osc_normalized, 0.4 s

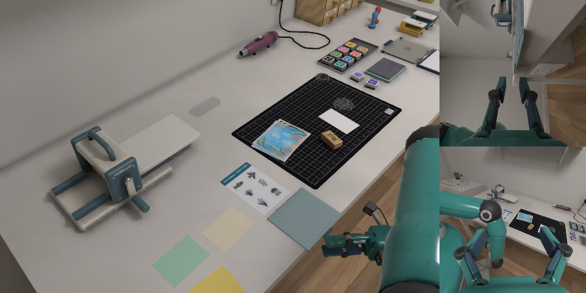R 394 -115 348, 35 90 -27, 94 -33 13, 96. L 343 194 5, -8 100 1, 0 1 -100, 26. Camera -108 414 743, 72 3 -69, 2 -100 -2

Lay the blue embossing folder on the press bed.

[0.000, 0.000, 0.000, 0.000, 0.000, 0.000, -1.00, 0.064, 0.043, -0.013, 0.010, 0.001, -0.159, 0.46]
